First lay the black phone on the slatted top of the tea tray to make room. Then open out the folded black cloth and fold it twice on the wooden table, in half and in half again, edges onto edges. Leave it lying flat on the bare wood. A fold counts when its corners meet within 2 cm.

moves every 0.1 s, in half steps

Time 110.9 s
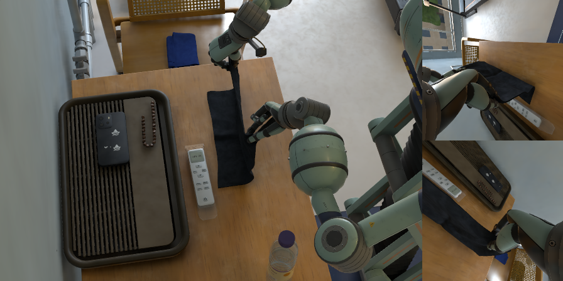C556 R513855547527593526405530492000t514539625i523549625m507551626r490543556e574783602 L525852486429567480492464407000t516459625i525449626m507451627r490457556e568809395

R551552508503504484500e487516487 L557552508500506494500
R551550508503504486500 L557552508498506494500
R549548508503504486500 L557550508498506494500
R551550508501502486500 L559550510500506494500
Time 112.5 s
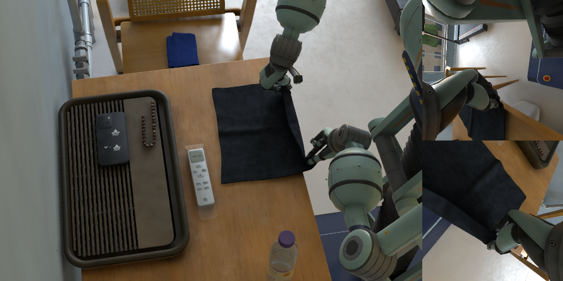C556 R551887553553580527417556499000t514539625i523549625m507551626r490543556e581791604 L565887492441580490468466412000t516459625i525449626m507451627r490457556e583828397

hold
hold
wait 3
R496492500 L496490498500498502500
R490484499 L486480499500496504500
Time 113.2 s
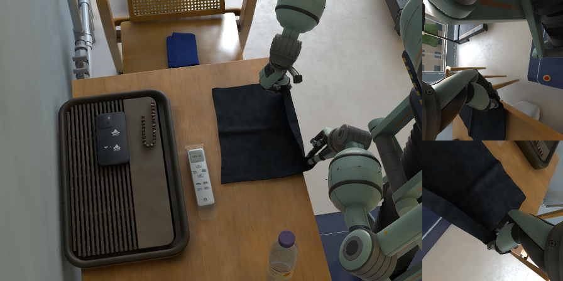C556 R550886553553580527417556499000t514539625i523549625m507551626r490543556e581791604 L564886492440580490469466411000t516459625i525449626m507451627r490457556e583828397

R484476497500502498500 L478470498500494506500
R480470497 L472464496501492508500
R472466496 L466462495501490510500
R468464496e471494486 L459460493501490512500
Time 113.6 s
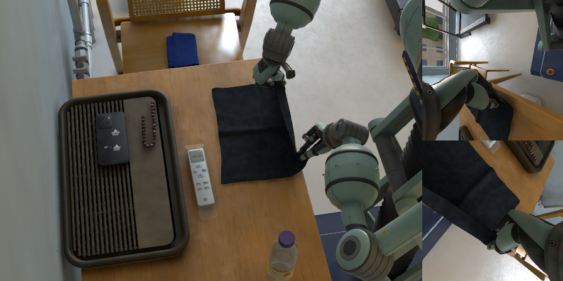C556 R545880552554580526417556500000t514539625i523549625m507551626r490543556e580789604 L558878491437576487476465410000t516459625i525449626m507451627r490457556e581826397

R464466495500502500500 L451460492501490512500e475474492
R464470495 L451468492503490510500
R462472495 L447470492503490510500
R458478495 L445478492501490510500
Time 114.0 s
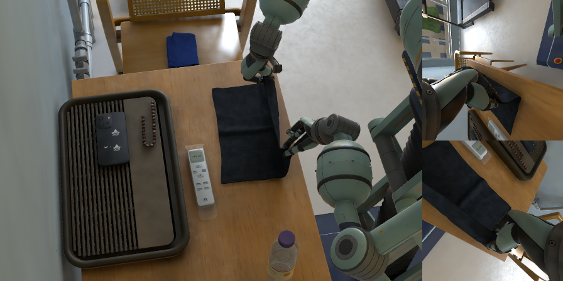C556 R537873551555580525417556501000t514539625i523549625m507551626r490543556e576787602 L546871489432571483486465407000t516459625i525449626m507451627r490457556e577822396

R458488495500502500500 L445488492501490510500
R457496493 L443496492501490510500
R457504493 L443508492501492510500
R458514495 L443516492503492508500
